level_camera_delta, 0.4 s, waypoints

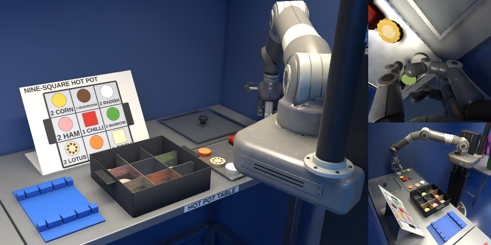R 358 667 1649, 1 100 3, 16 -3 99, 71, tips 0 -80 180, 30 -26 118, 0 14 190, -30 -25 119. Base. Camera 725, 1 38 92, 100 -3 0

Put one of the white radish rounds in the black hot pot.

R499519499501500500492t500509503i501500500m500500500r500500500 B500500499
